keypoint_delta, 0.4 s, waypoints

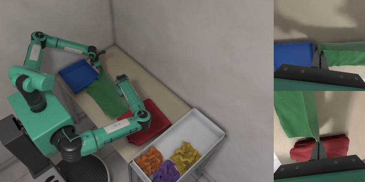R -77 1366 1013, 11 99 9, 76 -14 64, 2. L -316 1366 1297, 12 99 8, 44 2 -90, 2. Base. Camera 1543, 0 79 61, 100 0 0

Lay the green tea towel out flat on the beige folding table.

R581604566523496521515493515 L580604567518496523518496513 B500500500
